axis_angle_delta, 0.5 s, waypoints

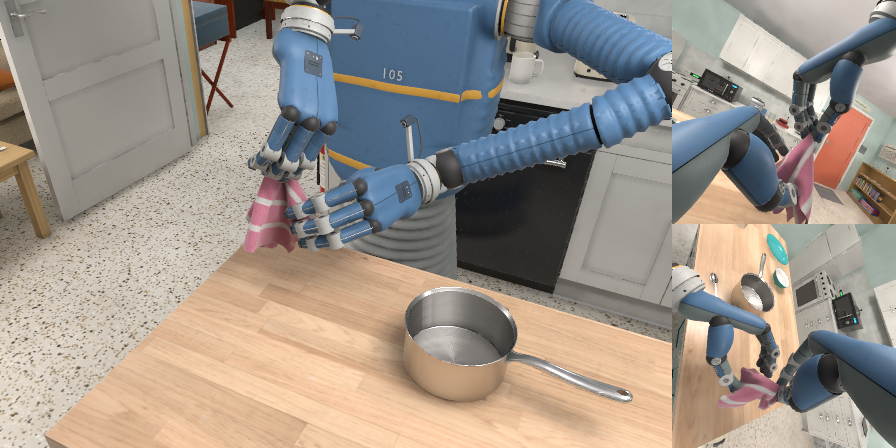R 671 -11 258, 19 -44 -88, 70 68 -19, 0, tips 28 70 197, 37 94 199, 7 85 200, -22 84 194. L 654 27 158, 39 -85 -36, -90 -27 -34, 61, tips 26 -31 198, 37 -118 199, 7 -118 200, -22 -118 194. Camera 1427 462 737, -74 -36 -57, -43 90 1

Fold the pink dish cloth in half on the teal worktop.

right position: 0.0 0.0 0.0; thumb: 0.2 2.9 -1.3; index: -0.1 -1.5 -0.5; middle: 0.1 -1.0 -0.5; ring: 0.0 0.0 0.0
left position: 0.0 0.0 0.0; gripper: 6.0; thumb: 0.0 -0.1 0.0; index: 0.0 0.1 0.0; middle: 0.0 -0.1 0.0; ring: 0.0 0.0 0.0
